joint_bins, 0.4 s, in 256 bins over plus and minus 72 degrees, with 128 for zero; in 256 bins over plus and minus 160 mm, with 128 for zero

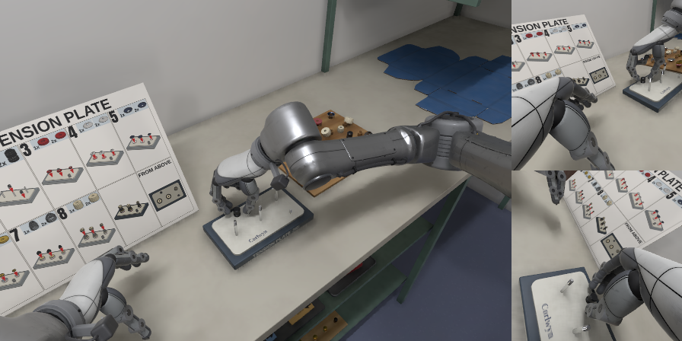R joints 45 49 -49 127 45 -75 41, 586 -116 51, 0 0 -100, 82 57 0, 24, tips 15 30 134, 26 71 136, 7 71 136, -11 44 72. L joints 62 75 -72 117 -106 26 -134, 532 127 78, -6 -46 -89, -91 40 -15, 104, tips 9 10 133, 25 -112 135, 6 -113 135, -11 -113 131. Torso joints 682. Base. Camera 189 160 601, 56 -47 -68, -67 -74 -4

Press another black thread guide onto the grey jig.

135 130 132 131 137 122 130 60 128 128 128 128 128 128 128 128 128 128 128 128 128 128 128 128 128 128 128 255 128 128 128 128 128 128 128 128 128 128 128 128 128 128 128 128
